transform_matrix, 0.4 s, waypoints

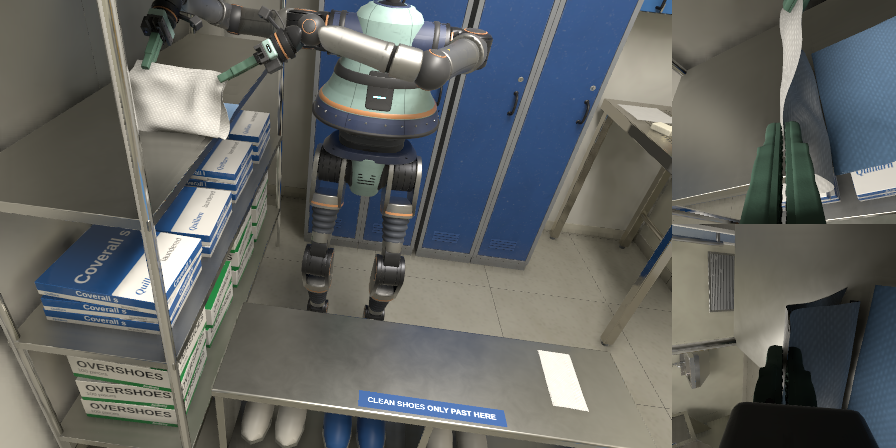R 323 -564 1182, 82 0 -57, -57 0 -82, 2. L 346 -370 1186, 22 -83 -51, -92 -1 -38, 2. Camera 1379 -42 1541, -82 -2 -58, -10 99 9
right matrix: 0.000 -0.571 0.821 0.323 -1.000 -0.005 -0.004 -0.564 0.006 -0.821 -0.571 1.182; gripper: 0.002
left matrix: -0.313 -0.924 0.218 0.346 -0.551 -0.010 -0.834 -0.370 0.773 -0.381 -0.507 1.186; gripper: 0.002

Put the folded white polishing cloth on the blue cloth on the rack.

right matrix: -0.002 -0.728 0.685 0.237 -1.000 -0.004 -0.006 -0.564 0.007 -0.685 -0.728 1.133; gripper: 0.000
left matrix: -0.310 -0.950 0.026 0.245 -0.447 0.122 -0.886 -0.371 0.839 -0.286 -0.462 1.133; gripper: 0.000
